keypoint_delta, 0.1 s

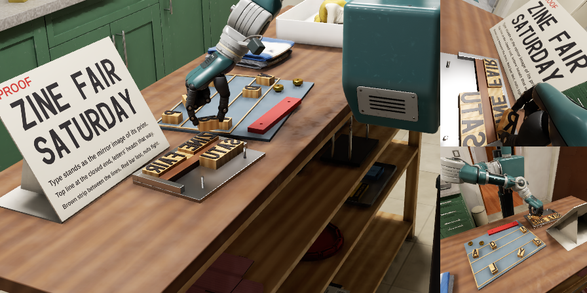R -53 585 1435, 1 100 0, -97 1 -26, 23, tips 15 21 124, 15 73 125, 7 45 63, -10 43 56, -22 42 51. Base. Camera 664, -2 41 91, 100 5 0

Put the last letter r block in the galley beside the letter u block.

R497501475486501491513501509t501512498i501488498m500500500r500499500l500500500 B500500500
